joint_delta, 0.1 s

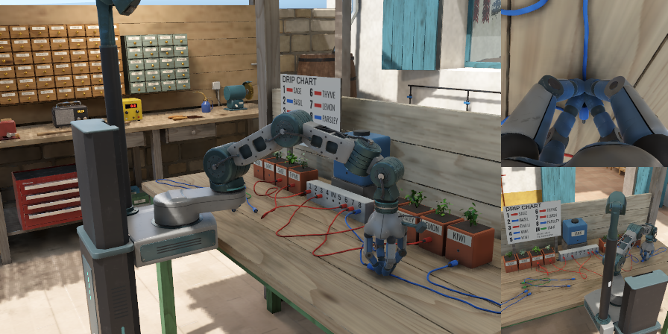R joints 12 50 55 62 0 64 142, 458 -485 866, 0 0 -100, -91 42 0, 4, tips 0 -11 159, 11 0 159, 0 12 160, -12 0 160. Torso joints 587. Base. Camera -435 -1427 1466, 45 86 -24, 88 -48 -3

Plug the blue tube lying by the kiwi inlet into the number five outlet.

R503497479498500523499496t500506497i491500496m500491495r509500495 B500500500
